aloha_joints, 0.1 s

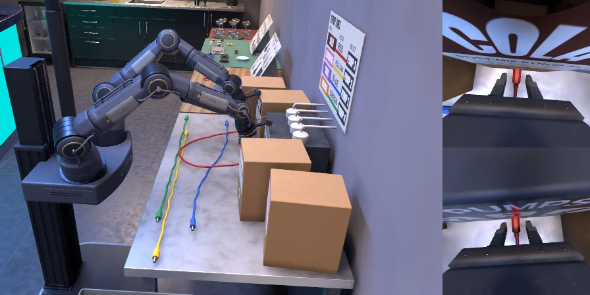R joints -23 62 -11 59 -23 43 28, 698 -42 62, 42 1 -91, 1 -100 0, 41. L joints 2 47 2 74 -36 37 24, 671 245 62, 43 3 -90, 8 -100 0, 41. Torso joints 530. Base. Camera 580 -1331 779, -2 89 -46, 100 4 4
[0.043, 0.812, 0.037, 1.299, -0.634, 0.648, 0.415, 0.37, -0.395, 1.076, -0.194, 1.025, -0.396, 0.755, 0.489, 0.37, 0.530, 0.000, 0.000, 0.000]

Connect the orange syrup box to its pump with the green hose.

[0.037, 0.789, 0.038, 1.315, -0.631, 0.659, 0.416, 0.37, -0.405, 1.050, -0.197, 1.050, -0.397, 0.759, 0.493, 0.37, 0.530, 0.000, 0.000, 0.000]
